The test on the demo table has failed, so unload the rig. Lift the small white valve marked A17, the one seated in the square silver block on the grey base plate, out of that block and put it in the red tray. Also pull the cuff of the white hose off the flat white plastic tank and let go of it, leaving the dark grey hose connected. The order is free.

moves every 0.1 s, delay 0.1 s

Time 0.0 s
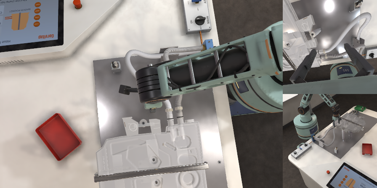C583 R509694274500600501488499599080e587584287

hold
R501500499499497499500
R501501498498494498500
R503504495497487496500
R504506493495480494500
R506508489493474491500
R506509487492469490460
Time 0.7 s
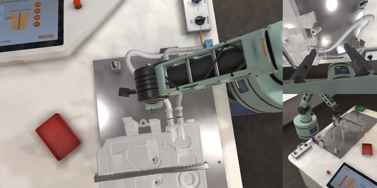C583 R509695272505600497474504597080e584585289

R506509486491466489460
R507510486491465488464
R507509487490465488500
R507509488490465488500
R507509488490464488500
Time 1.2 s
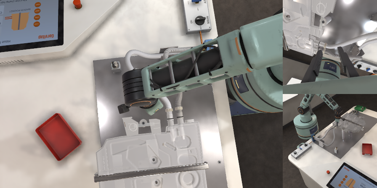C583 R512699267523597492437521575040e574591291

R508509489490464488500
R508510490491464488500
R507510490491465488500
R507510490491465488500
R506510491490465489500
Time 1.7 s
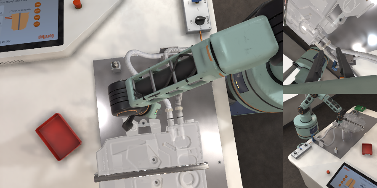C583 R514703263541591496415540534030e564600291

R510515493491467489500
R516524495492470490500
R521530498494477492500
R521531500496485495500
R516523501
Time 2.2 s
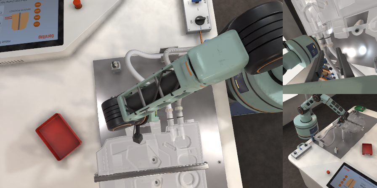C583 R519711260553585505416553494030e558608290

R510514502
hold
hold
hold
R502500500
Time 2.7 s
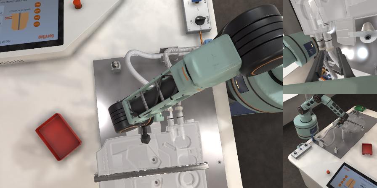C583 R522716261554584507417554490030e557608290

R506506500
R512513500
R516519501
R517521501
R516520502
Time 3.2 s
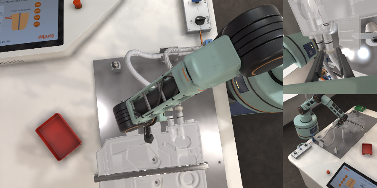C583 R526721261554584507417554490030e557608290

R514518502
R510513501
hold
hold
R501500500500500500470
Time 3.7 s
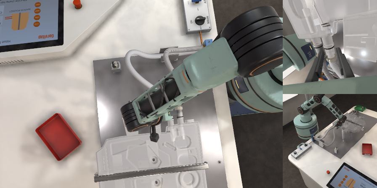C583 R530726262554584507417554490030e557609290

hold
hold
hold
hold
hold
hold
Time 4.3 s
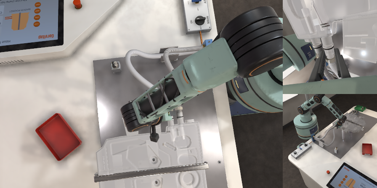C583 R530726262554584507417554490022e556609290

hold
R501499504
R500499507
R500499511
R499499516
R498499524
R496499531501500500500
R493503532e498500509
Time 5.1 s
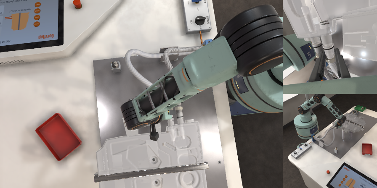C583 R529726265554584506417554490022e556609292

R491509525
R490514518
R490516515
R492512511
hold
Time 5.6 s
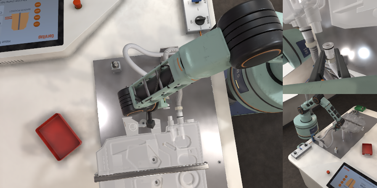C583 R526730274554584506417554490022e554612294

hold
hold
hold
hold
R501500500500500500522
hold
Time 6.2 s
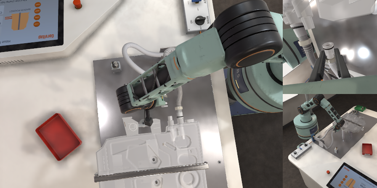C583 R525731275554584506417554490022e553612295

hold
hold
hold
hold
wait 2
R497491500
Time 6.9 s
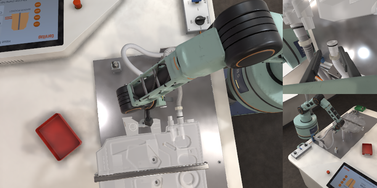C583 R525731275554584506417554490044e553612295

R493481500500501501500
R484471503500505503500
R478467507499511507500
R474475513498519511500
R473487519497525515500
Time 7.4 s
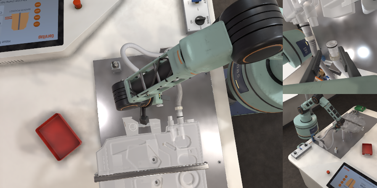C583 R518721277548588499412548500044e557607297

R473498524496530517500
R472503525496531518493
R473504526496532518500
R472504526496532519500
R472503527496532519500
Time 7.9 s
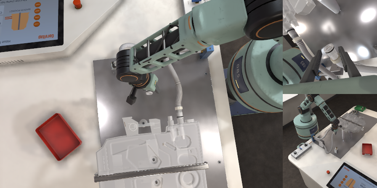C583 R508723286521596479411527535037e562601307

R472503528496532519500
R472503529496532519500
R471502530496533519500
R471502531496532519500
R471501532496533519500
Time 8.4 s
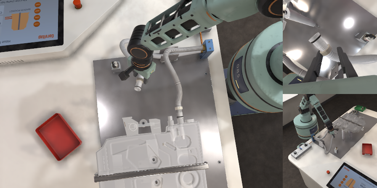C583 R497724297486595472429510570037e567596317

R472501533497532519500
R473501533497532519500
R473501534497532518500
R472502534496532518500
R470512531496529516500
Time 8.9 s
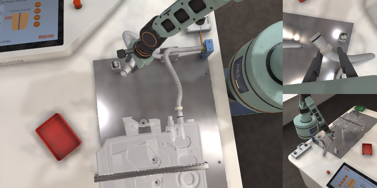C583 R487724308456587480459501591037e570597330

R468521525497525514500
R471527516498517510500
R477526508e482537531
R488519502
hold
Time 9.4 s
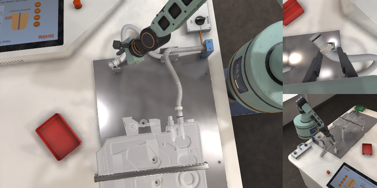C583 R477732313441580489481499598037e564609345

hold
hold
hold
R500501502499501500500
hold
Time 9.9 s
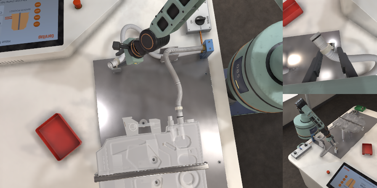C583 R476733314441580490482499598037e564611346

hold
hold
hold
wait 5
R504501494501496499500
R507501489502492497500
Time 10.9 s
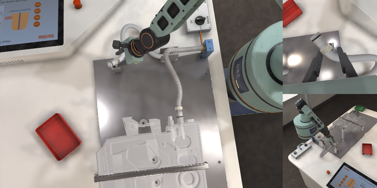C583 R476733314441580490482499598037e564611346

R511501483503487496500
R514501479504484494500
R517501478505482494500
R518502477506481493500
R518502476506480493500
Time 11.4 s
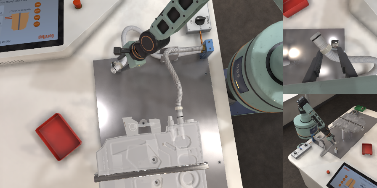C583 R480734308448584484465496594037e563606337

R519502477506480492500
R517502478505480493500
R517503479505481493500
R518504480505482493500
R518504481505483494500
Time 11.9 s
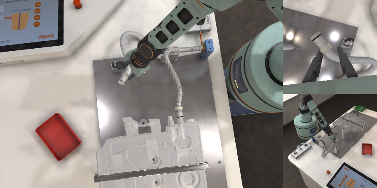C583 R486735300460589479442493581037e562603325

R516506480505483494500
R515507480505483494500
R514507480505483494500
R514507480505484494500
R514507481505484494500
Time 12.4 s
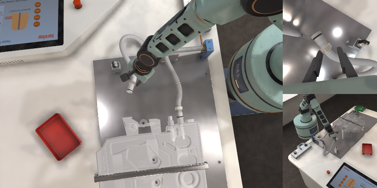C583 R493737291474594477423494563037e561602315

R514507483505485494500
R513508485505485494500
R514507485505485495500
R514507485505484495500
R513507485504484495500
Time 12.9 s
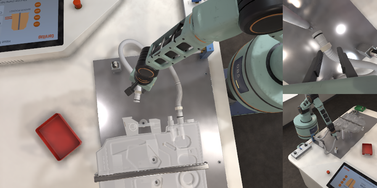C583 R498740285484597479412496547037e559604307

R512507486504486495500
R511506487503488496540
R507504492503493497540
R505502495502496498540
R502500499501499499540
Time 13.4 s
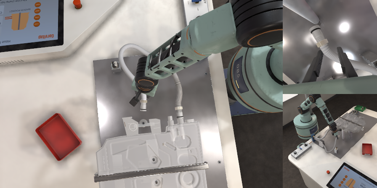C583 R502742280493598482405499532039e558605302

R501500500500499500534
hold
hold
hold
hold
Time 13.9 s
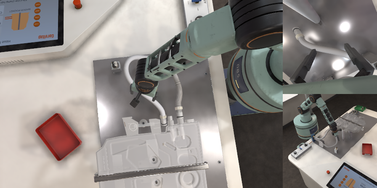C583 R502742280494598482405499531080e558605302

hold
hold
hold
R502499499
hold
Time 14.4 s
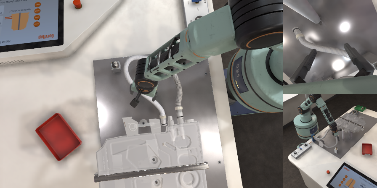C583 R502742280494598482405499531080e558605302

R503498498
hold
R502499500
R500500502
R499500502
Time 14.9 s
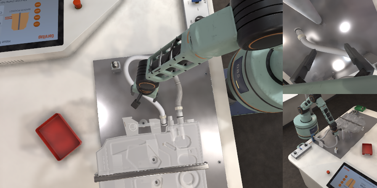C583 R503742279494598482405499531080e558605301

R499499502500501500500
R498495505499504501500e502498501
R495492508498507502460
R492485513496512504460
R490478518495516506460
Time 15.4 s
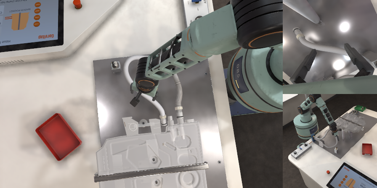C583 R502740282491598481407498537072e560604303

R487473522494520507464
R485471524493522508500
R484471524493523508500
R483473526493524508500
R483476526493524508500
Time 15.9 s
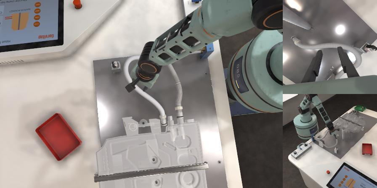C583 R496730291475594477422494562036e566597312

R484480527493523508500
R483484527493523509500
R484489528493523509500
R484494527493524508500
R484497528493524508500
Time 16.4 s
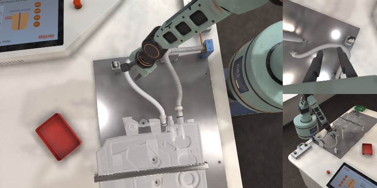C583 R489724301458588479446494584036e570595324

R484500528493523508500
R483502528493523508500
R479511527493522508500
R474521523494520507500e486539551
R474528515495514505500
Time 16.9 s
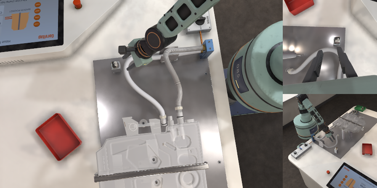C583 R483726310445583486471497596036e569603341

R479527509
R487519503499504502500
hold
R498504500
hold
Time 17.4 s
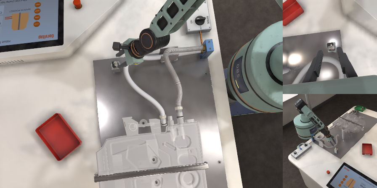C583 R476734313441580489481500598036e564612348

hold
hold
hold
hold
R500499500
R499499501
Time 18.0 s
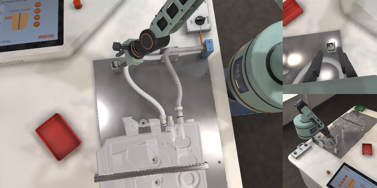C583 R476734313441580489481499598036e564613349

hold
hold
hold
hold
R496508500
R491516500
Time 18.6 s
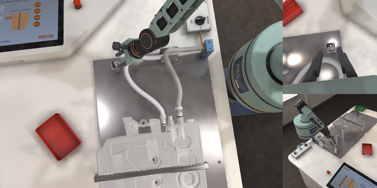C583 R476734314441580489481499598036e563613348

R486524499
R484526498
R485525497
R487521497
R491515499
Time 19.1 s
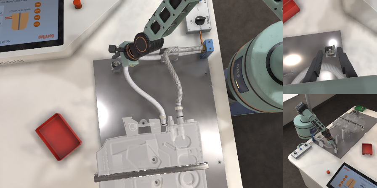C583 R471743313441580489481500598036e557622348

hold
hold
R500500500500500500463
hold
hold
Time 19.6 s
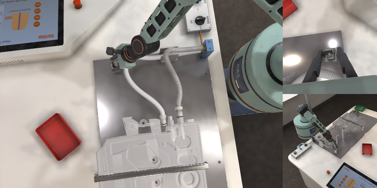C583 R469746313441580489481500598036e556624348

hold
hold
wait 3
R500493499
R500487499
R501478499
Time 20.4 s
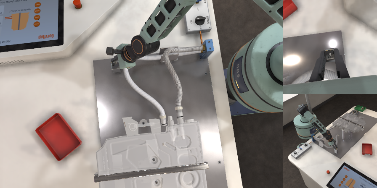C583 R469745313441580489481500598020e556623348

R501473499
R501473500
R501476500
R501484500
hold
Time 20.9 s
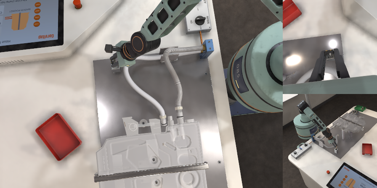C583 R469736312441580489481500598020e559614343

R501496500
hold
hold
hold
R494500491500499501500
R486501481500498501500
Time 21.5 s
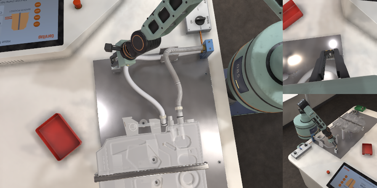C583 R469735312441580489481500598020e560613342

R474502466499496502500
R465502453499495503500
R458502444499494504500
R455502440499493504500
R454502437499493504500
